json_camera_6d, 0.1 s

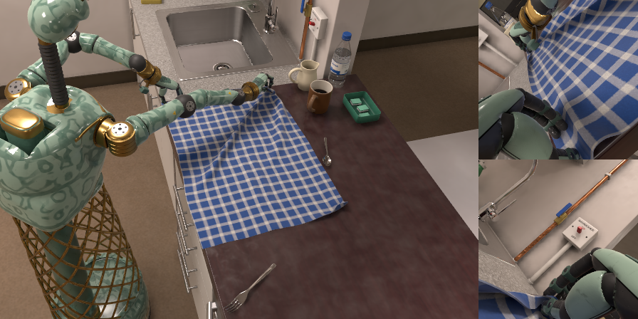R 99 -264 1857, 37 18 91, 51 -86 -4, 1, tips 12 31 104, 18 43 105, 3 46 104. L -239 -200 1789, -4 69 72, -94 21 -25, 22, tips 13 -22 104, 18 -57 105, 4 -57 105. Camera 1173, 5 -69 -72
{"right": {"position": [0.099, -0.264, 1.857], "rotation": [-0.773, -0.483, 0.410, 0.512, -0.858, -0.044], "gripper": 0.001, "thumb": [0.012, 0.031, 0.104], "index": [0.018, 0.043, 0.105], "middle": [0.003, 0.046, 0.104]}, "left": {"position": [-0.239, -0.200, 1.789], "rotation": [0.326, 0.693, -0.643, -0.944, 0.210, -0.253], "gripper": 0.022, "thumb": [0.013, -0.022, 0.104], "index": [0.018, -0.057, 0.105], "middle": [0.004, -0.057, 0.105]}}

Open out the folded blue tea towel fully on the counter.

{"right": {"position": [0.099, -0.264, 1.857], "rotation": [-0.773, -0.484, 0.410, 0.513, -0.857, -0.044], "gripper": 0.024, "thumb": [0.013, 0.021, 0.104], "index": [0.018, 0.060, 0.106], "middle": [0.004, 0.058, 0.105]}, "left": {"position": [-0.239, -0.200, 1.790], "rotation": [0.326, 0.693, -0.643, -0.945, 0.211, -0.252], "gripper": 0.022, "thumb": [0.012, -0.022, 0.104], "index": [0.018, -0.057, 0.105], "middle": [0.004, -0.057, 0.105]}}
